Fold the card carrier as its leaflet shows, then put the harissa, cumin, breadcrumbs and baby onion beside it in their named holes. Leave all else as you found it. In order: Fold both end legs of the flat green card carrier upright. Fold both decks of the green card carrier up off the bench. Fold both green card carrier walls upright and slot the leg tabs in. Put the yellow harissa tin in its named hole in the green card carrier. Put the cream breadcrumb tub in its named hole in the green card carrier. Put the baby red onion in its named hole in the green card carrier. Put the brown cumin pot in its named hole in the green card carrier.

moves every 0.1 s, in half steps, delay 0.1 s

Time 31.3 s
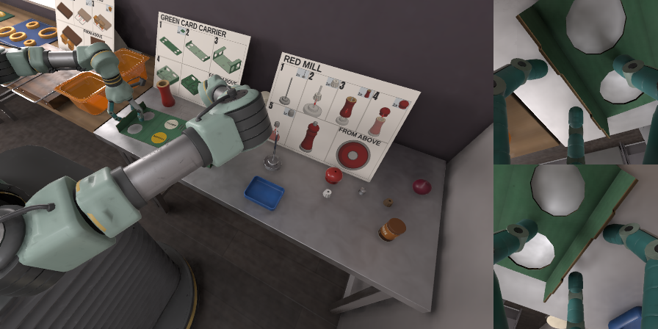C554 R476664388499600500591500459068t500451647i533519647m466520647e497574327 L383664430500600500591500459068t500549647i533481647m467481647e317596406

Rt500512500i489494500m511494500 Lt500488500i489506500m511506500
Rt500513500i495497500m507496500 Lt500487500i495503500m505503500
Rt500513500i495497500m505497500 Lt500487500i495503500m505503500
Rt500513500m504498500 Lt500487500i497502500m503502500
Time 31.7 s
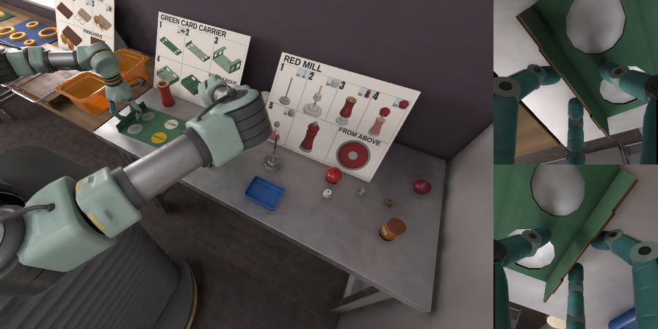C554 R476664388499600500591500459040t500466647i521512647m478513647e497574327 L383664430500600500591500459040t500534647i522487647m479488647e317596406

Rt500504499i493496498m507496498 Lt500494498i489506496m511506496
Rt500511495i484490492m517490492 Lt500497500i498501500m502501500
Rt500503500i501500500m500500499 Lt500498500
Ri500500502m500500502 Lt500497500i499501501m501500501
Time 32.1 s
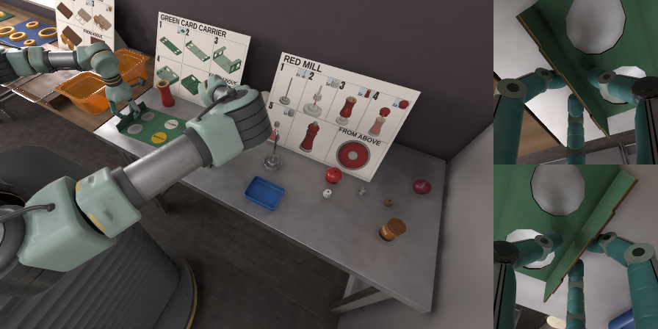C554 R476663388499600500591500459020t500478645i513508645m486508645e497574327 L383664430500600500591500459022t500523646i515491645m485492645e317596406

Rt500500503i502501504m498501504 Lt500495500i497502500m503502500
Rt500504501m501499502 Lt500495500i496503500m504503500
Rt500505500i496498500m504498500 Lt500496500i496502500m504503500
Rt500506500i495497500m505497500 Lt500495500i496502500m504502500
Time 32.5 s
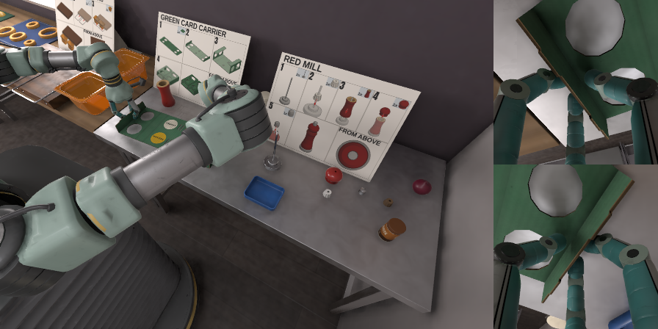C554 R476663388499600500591500459016t500481647i513507647m487508647e497574327 L383664430500600500591500459018t500518647i514492646m486492646e317596406

Rt500506500i495497500m505497500 Lt500495500i496503500m505503500
Rt500506500i495497500m505497500 Lt500495500i496503500m500500499
Rt500506499i494496499m500500499 Lt500495500i495503500m499500500
Rt500502499i497498498m502498498 Lt500495500i500500499
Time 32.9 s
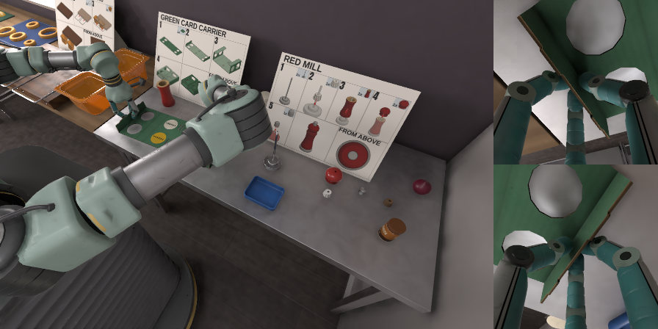C554 R476663388499600500591500459006t500488647i509505648m491505647e497574327 L383664430500600500591500459008t500512647i510494647m490494647e317596406

Rt500512493i485490489m515490489 Lt500499500i498502499m501501500
Rt500522486i474483477m528483478 Lt500490494i485509490m514508492
Rt500528480i468480469m533480470 Lt500480486i473517478m526516480
Lt500473480i468520470m531519472
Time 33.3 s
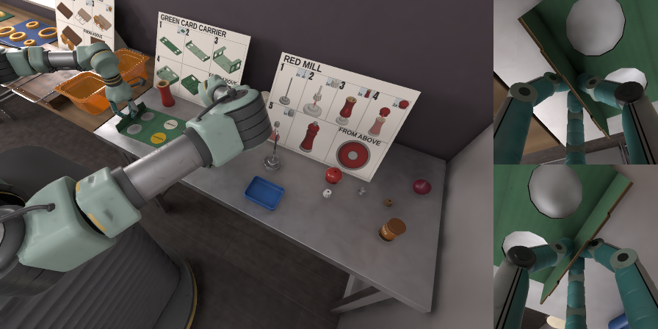C554 R476664388499600500591500459000t500490646i505504646m494504645e497574327 L383663430500600500591500459004t500510647i507494646m491494646e317596406

Li471519472m528518474
Ri469481469 Li472519473m528518474
Lt500475482
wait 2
R498490499499500496500 L501490498501500504500
R496480499498500493500 L503480497502500507500
R491464502495500486500 L508464494505500514500i473520474
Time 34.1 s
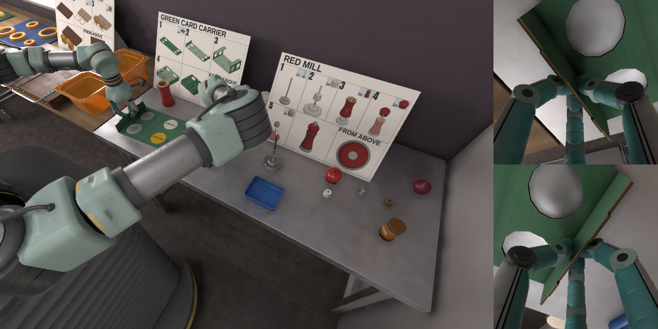C554 R476663388500600500591500459000t500491646i505504646m495504645e497573327 L383663430500600500591500459000t500508645i504495644m494495644e317596406

R484450504493500481500 L513450491507500519500
R473434509488500474500 L525432486512500524500
R461420514487500472500t500526482 L538420481513500528500i471519472
R445414520487500472500 L553414473513500528500
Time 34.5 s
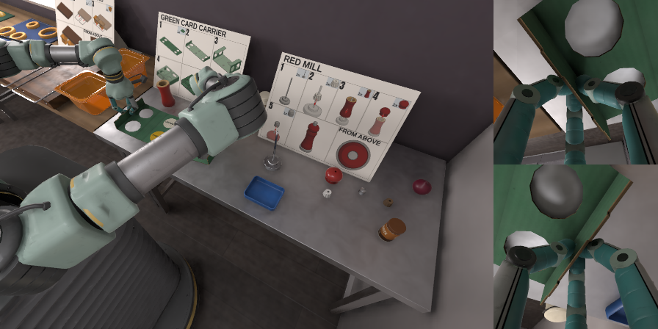C554 R475657389508600496591491459000t500491646i505504646m495504645e493568331 L384657430491600503591509459000t500508645i504495645m494495644e322590407

R435414526488500474500 L564414470512500526500e610434499
R433426527493500481500 L565426468507500519500
R437440527 L562440469
R444458522497500495500 L553458473503500505500
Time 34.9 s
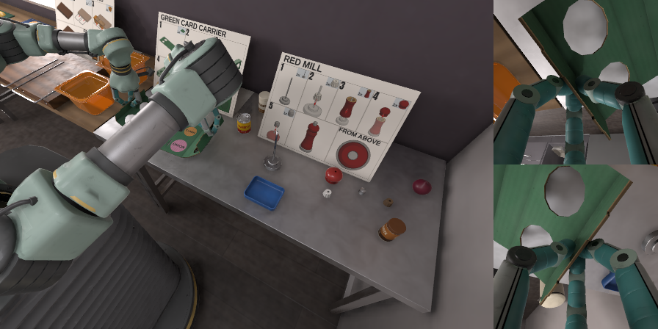C554 R467645392523597490588475460000t500491646i505504646m495504645e481557340 L392645426477597510588525460000t500508645i504495645m494494644e336579408

R456472517 L544472477501500502500
R475492508499500498500 L522492487501500502500
R496508499499500498500 L503510497501500504500
R508524494497500495500 L489524501502500507500
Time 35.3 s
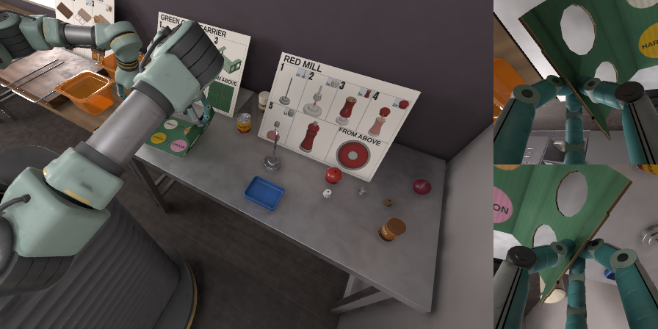C554 R461639395526596488587472460000t500491646i505504646m495504645e474554343 L399639423474596512588528461000t500508645i504495645m494495644e345575406

R510532492496500493500 L487532503502502507500
R508538494 L491538502502502507500t500476483
R503540497497498495500 L496540499
R499536498 L501536496
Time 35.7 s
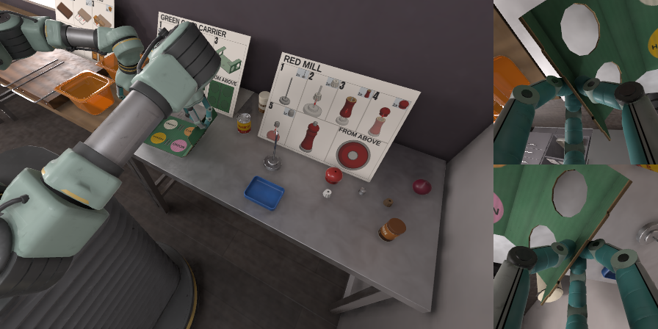C554 R463641394530594487586467460000t500493645i505506646m496506645e473555344 L397641424470595514586533461000t500507645i504493645m494493644e345576406

hold
R494512500499500502500 L501512496500500500500
hold
hold
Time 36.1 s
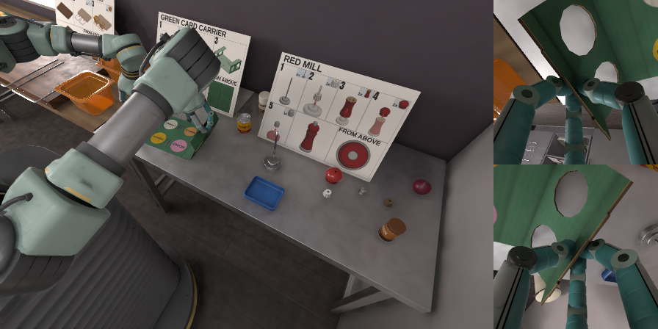C554 R463645394531594486585466461000t500492645i505505646m496505645e473558345 L396645424469594514586534461000t500507645i504494645m494494644e346578406

hold
R513510491506500516500 L515502492503500511500
R527516483513498530500 L527504484510500523500
R541522478518500542500 L539504479515500535500
